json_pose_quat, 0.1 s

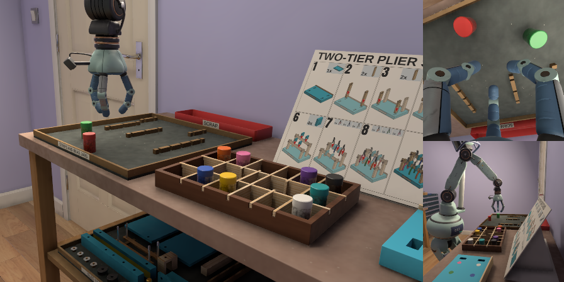R 326 243 99, 0 -1 -100, 50 87 -1, 46, tips 0 -31 146, 27 16 146, -27 16 147. Base. Camera 84 -712 280, 48 84 -26, 87 -49 4
{"arm": {"position": [0.326, 0.243, 0.099], "rotation": [0.002, 0.259, 0.966, -0.003], "gripper": 0.046, "thumb": [0.000, -0.031, 0.146], "index": [0.027, 0.016, 0.146], "middle": [-0.027, 0.016, 0.147]}, "base": [0.000, 0.000, 0.000]}

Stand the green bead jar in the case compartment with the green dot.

{"arm": {"position": [0.302, 0.282, 0.098], "rotation": [-0.001, 0.259, 0.966, 0.000]}}
